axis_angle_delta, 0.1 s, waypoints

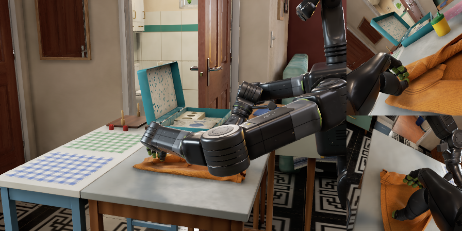R 347 83 50, 0 0 -100, 40 92 0, 78, tips 15 1 124, 21 93 126, 4 93 125, -13 94 122, -28 95 107. L 580 114 36, 18 -43 -89, -34 82 -46, 0, tips 15 -42 122, 21 -57 124, 4 -58 125, -13 -55 122, -27 -57 109. Base. Camera 73 1262 460, 37 -90 -22, -93 -37 -2

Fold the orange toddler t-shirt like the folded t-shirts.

right position: 0.0 0.0 0.0; rotation: 0.89 -0.21 -0.40 0.1; gripper: 7.7; thumb: 0.0 0.0 0.0; index: 0.0 0.0 0.0; middle: 0.0 -0.1 0.0; ring: 0.0 0.0 0.0; little: 0.0 0.0 0.0
left position: 0.0 0.0 0.0; rotation: 0.68 0.39 -0.63 0.1; gripper: 0.1; thumb: 0.1 -0.3 -0.1; index: 0.0 0.2 -0.1; middle: 0.0 0.0 0.0; ring: 0.0 0.0 0.0; little: 0.0 0.0 0.0
base: 0.0 0.0 0.0
